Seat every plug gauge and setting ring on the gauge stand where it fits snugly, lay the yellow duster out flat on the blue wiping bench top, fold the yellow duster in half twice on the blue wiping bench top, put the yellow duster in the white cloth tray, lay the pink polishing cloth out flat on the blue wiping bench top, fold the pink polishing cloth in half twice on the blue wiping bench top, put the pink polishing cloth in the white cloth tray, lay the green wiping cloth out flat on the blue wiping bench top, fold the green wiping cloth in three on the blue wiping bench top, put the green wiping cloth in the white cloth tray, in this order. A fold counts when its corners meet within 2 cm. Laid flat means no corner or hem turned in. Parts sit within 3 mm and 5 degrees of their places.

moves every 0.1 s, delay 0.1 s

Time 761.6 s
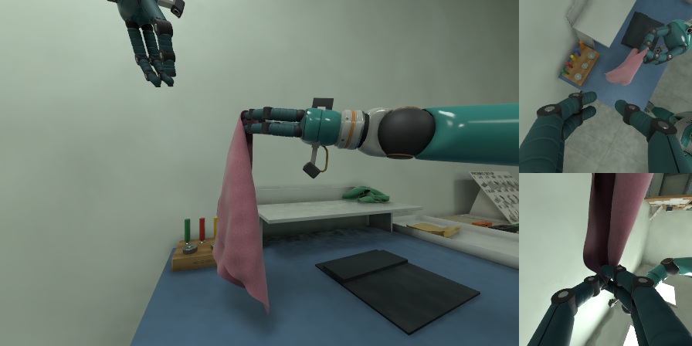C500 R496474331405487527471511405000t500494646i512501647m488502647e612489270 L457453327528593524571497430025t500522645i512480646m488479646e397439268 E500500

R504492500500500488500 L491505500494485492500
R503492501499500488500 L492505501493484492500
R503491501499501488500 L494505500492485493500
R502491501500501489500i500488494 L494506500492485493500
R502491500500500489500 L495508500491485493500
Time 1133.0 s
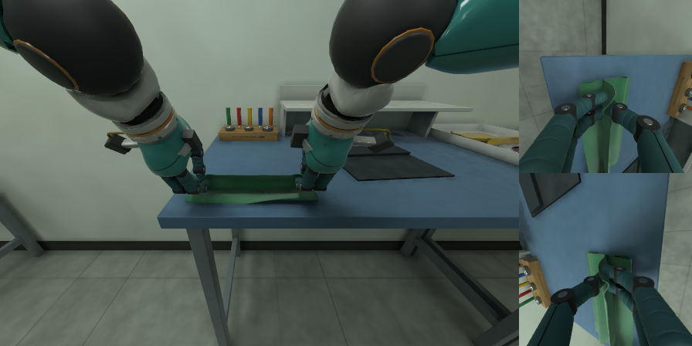C529 R522542322499584555496554416000t500494646i512502647m488504647e595482279 L470543323506584554505445584000t500507646i512495647m488496646e408449280 E500529

Rt500488500i500515500m500513500 Lt500511499i500488499m500487500
Rt500487501i500516501m500514501 Lt500512500i500486500m500486501
Rt500489501i500513501m500511501 Lt500510501m500489501
Rt500496500i500505500m500505500 Li500495500m500495500
Lt500501500m500499500
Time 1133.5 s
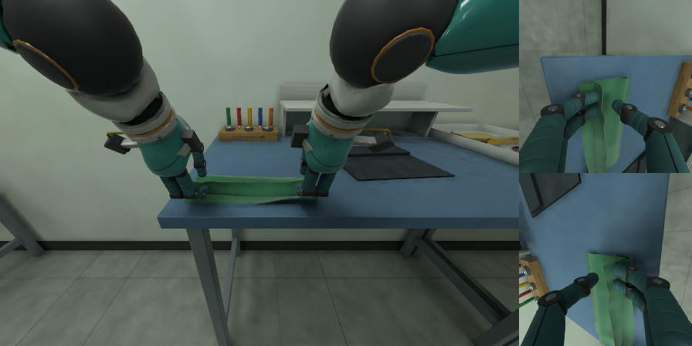C529 R522542322499584555496554416021t500480646i512518647m488518647e595482279 L470543323506584554505445584020t500519646i512482647m488482647e408449280 E500529

hold
hold
L500500499
R500500496499500500500 L501500496499500500500
R500500492497500500500 L501499492497500500500
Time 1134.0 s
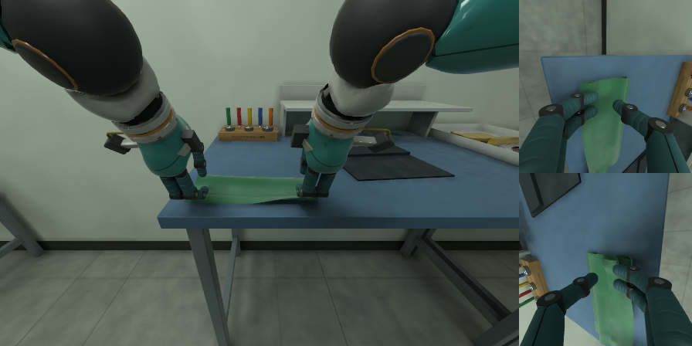C529 R522542322499584554496554416021t500481645i512518647m488518646e595482279 L470543322506584554505446584020t500519646i512482646m488482647e408449280 E500529

R500498488496500500500 L500498489496500500500
R500497486495500500500 L499498487495499500500e501491498
R500498486495500500500 L500499486495500500500
R500498486495500501500 L501498487495500500500
R500496487493500501500 L500496488493500501500
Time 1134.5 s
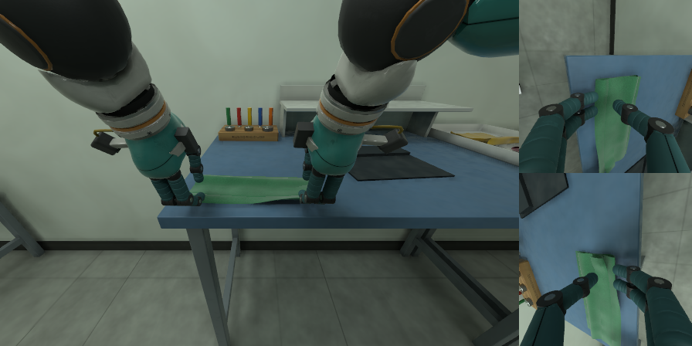C529 R522541315499588548496547412021t500481645i512518647m488518646e596481279 L470543316506588547505452588020t500519646i512482646m488482647e408446280 E500529

R500493490492500500500 L501492491492500501500
R500489494491500500500 L501489495491500501500
R499488498490500500500 L500486498490500501500
R499487501488500501500 L500485501488500500500
R500488503487500501500 L500486503487500500500
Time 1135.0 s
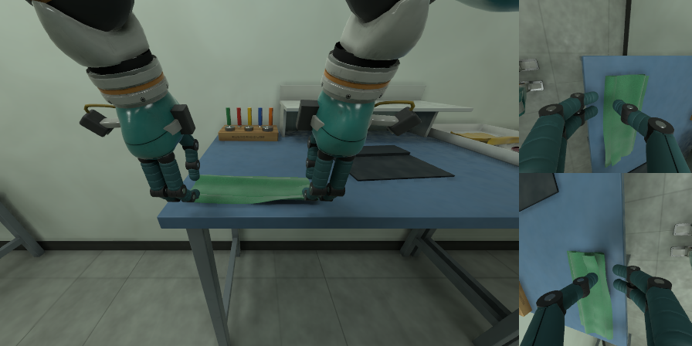C529 R521536311498595530495530405021t500481645i512518647m488518646e596476279 L470537312505595530505470595020t500519646i512482646m488482647e408439277 E500529

R501491508486500500500 L500490508486500501500
R500494512485500500500 L500493513485500501500
R500496514485500501500 L500496517484500501500
R500496515485500501500 L500497518485500501500
R501497514486500501500 L500497516485500501500
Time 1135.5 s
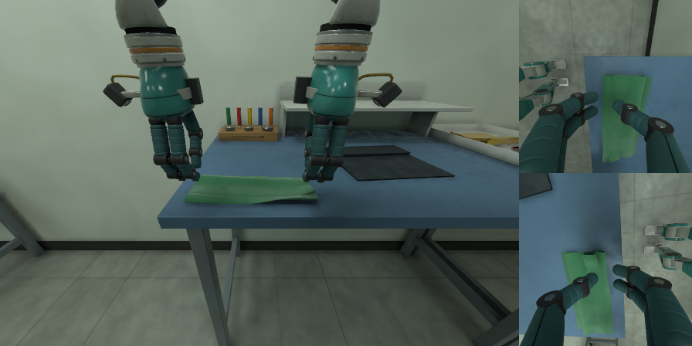C529 R522533317497600503495503400021t500481645i512518647m488518646e591474282 L470533319503600503505497600020t500519646i512482646m488482647e412442280 E500529

R501497514487500501500 L500497514486500500500
R500497511489500501500 L500498511490500500500e514510508
R499498507493500500500 L500499507493500501500
R499499503497500500500
R500500501 L500500501499500500500
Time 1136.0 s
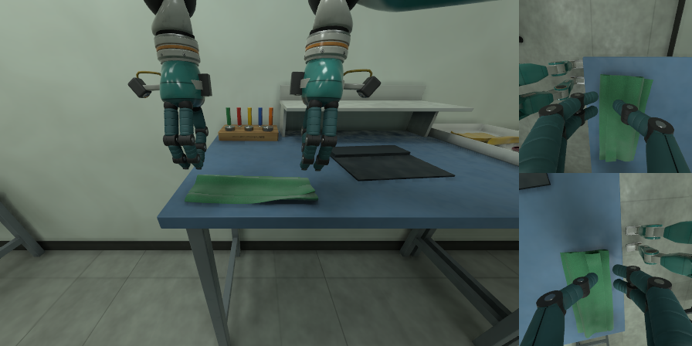C529 R522531321496599486495486401021t500481645i512518647m488518646e585474284 L470532323502599486505514599020t500519646i512482646m488482647e418447283 E500529

hold
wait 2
R500500500
R500501500t500491500i500509500m500508500 L502500500t500508500i500492500m500492500
R501502501499500500500t500490500i500510500m500510500 L505501500499500499500t500517500i500483500m500483500
R501504502497500500500m500508500 L508503501498500499500t500519500i500482500m500481500
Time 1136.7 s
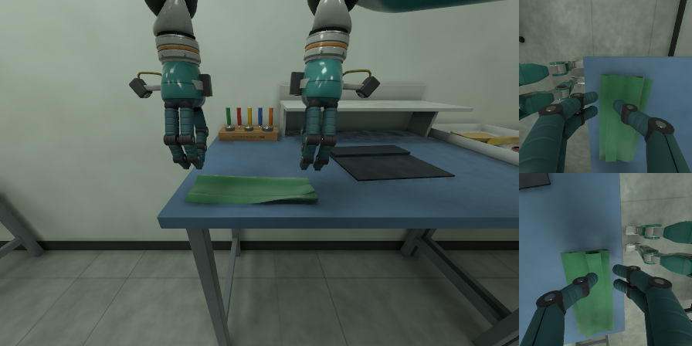C529 R522531321496599486495486401024t500479645i512520647m488520646e584474285 L471532323503599486505514599023t500521646i512480646m488481647e418447284 E500529

R502505503496500500500 L511505502497500499500i500487500m500487500
R502505504497500500500 L514505502497500499500
R503505504497500500500 L514504503497500499500
R503505504496500500500 L514504502497500499500
R502505504496500500500 L514505502498499499500
